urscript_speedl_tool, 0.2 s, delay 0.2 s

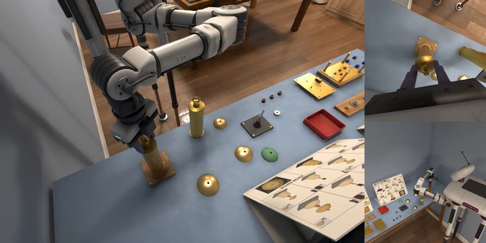R -130 425 247, 0 100 0, 49 0 87, 42. Base. Camera 618, -6 81 59, 100 7 0

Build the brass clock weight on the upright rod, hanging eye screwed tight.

speedl(in_tool([0.002, -0.002, -0.162, 0.00, 0.00, 0.00]), a=5)
rq_move(114)
set_base([0.000, 0.000, 0.00])
